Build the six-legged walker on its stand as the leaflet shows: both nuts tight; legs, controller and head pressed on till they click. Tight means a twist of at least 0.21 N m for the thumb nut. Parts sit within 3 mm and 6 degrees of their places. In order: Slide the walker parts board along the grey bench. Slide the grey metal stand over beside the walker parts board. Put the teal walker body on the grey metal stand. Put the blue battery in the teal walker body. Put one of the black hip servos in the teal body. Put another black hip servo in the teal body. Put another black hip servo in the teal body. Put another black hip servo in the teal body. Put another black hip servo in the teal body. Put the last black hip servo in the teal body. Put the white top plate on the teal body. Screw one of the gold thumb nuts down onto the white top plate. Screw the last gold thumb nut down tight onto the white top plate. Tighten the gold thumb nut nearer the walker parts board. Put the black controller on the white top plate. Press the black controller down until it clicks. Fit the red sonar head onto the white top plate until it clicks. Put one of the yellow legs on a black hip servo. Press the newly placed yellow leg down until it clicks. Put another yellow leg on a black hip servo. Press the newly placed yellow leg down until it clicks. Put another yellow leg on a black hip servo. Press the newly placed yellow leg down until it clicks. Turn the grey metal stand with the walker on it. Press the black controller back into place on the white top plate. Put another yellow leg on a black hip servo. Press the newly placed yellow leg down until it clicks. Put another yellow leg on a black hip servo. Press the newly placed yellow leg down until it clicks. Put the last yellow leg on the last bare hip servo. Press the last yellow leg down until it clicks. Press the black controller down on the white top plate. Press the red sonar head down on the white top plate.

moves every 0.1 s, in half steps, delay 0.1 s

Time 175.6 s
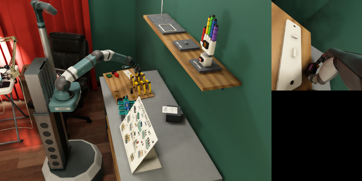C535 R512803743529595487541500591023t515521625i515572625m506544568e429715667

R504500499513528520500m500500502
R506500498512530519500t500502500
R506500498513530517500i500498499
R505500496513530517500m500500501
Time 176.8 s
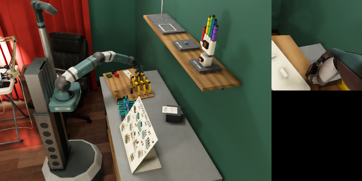C535 R513803742497600505580500560023t516520624i515573625m506544571e432718666

hold
Rt500504500i500496500m500500501
R500498500t500510499i501490499m500500499
R500490500t501517497i502484497m500500497
R500478500t502520495i503480495
R499462498m500500497
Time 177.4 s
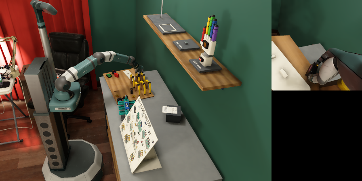C535 R513803742496600505580500559021t516522624i515572625m506544569e432717666

R499448498t501520495i502480494m500500497
R502430499m500500497
R502418499m500500497
R500410497
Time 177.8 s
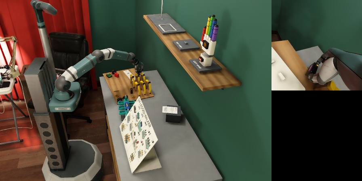C535 R513792742497600505580500559020t516522624i514571625m506544566e430712665

R497410490500500500500
R493422462500502500500m500501499
R489442430500506500500
R486466407499508498500
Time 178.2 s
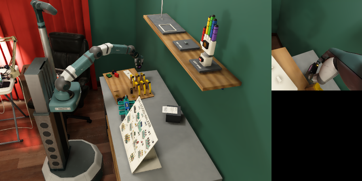C535 R512774739497600505581500559021t516522624i514571625m506544564e427701660

R483488397497508500500
R484500394497510500500
R485502393497510500500
R484500391497510500500
